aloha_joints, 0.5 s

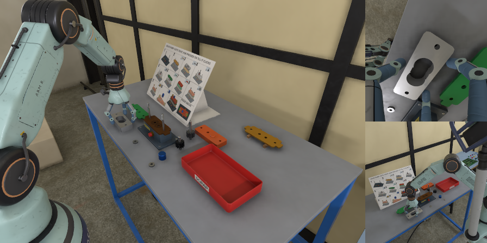R joints -52 40 89 -5 48 48, 339 445 27, 0 1 -100, 99 13 0, 85, tips 0 -51 147, 44 25 147, -44 25 147. Torso joints 307. Base. Camera 185 -496 568, 37 76 -53, 89 -46 -4
[-0.907, 0.702, 1.548, -0.094, 0.832, 0.841, 0.60, 0.000, -0.051, 0.147, 0.044, 0.025, 0.147, -0.044, 0.025, 0.147, 0.307, 0.000, 0.000, 0.000]

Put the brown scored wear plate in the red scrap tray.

[-0.865, 0.570, 1.541, -0.081, 0.968, 0.782, 0.62, 0.000, -0.051, 0.147, 0.045, 0.026, 0.147, -0.045, 0.026, 0.147, 0.307, 0.000, 0.000, 0.000]
